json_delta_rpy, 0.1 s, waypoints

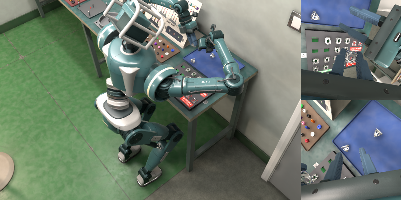R 457 -75 140, 17 51 -84, 85 -51 -14, 36. L 395 -54 205, -1 -52 -85, -2 -85 52, 22. Base. Camera -522 -972 1343, 34 52 -78, 79 -61 -7

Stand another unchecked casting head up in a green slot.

{"right": {"position": {"x": 62.5, "y": 9.3, "z": -43.8}, "rotation": {"roll": -9.2, "pitch": 1.3, "yaw": -30.5}}, "left": {"position": {"x": -51.6, "y": -2.1, "z": -66.9}, "rotation": {"roll": 18.5, "pitch": -0.6, "yaw": 0.4}, "grip": 0.17}, "base": {"forward": -0.2, "left": -0.2, "turn_left": 0.0}}
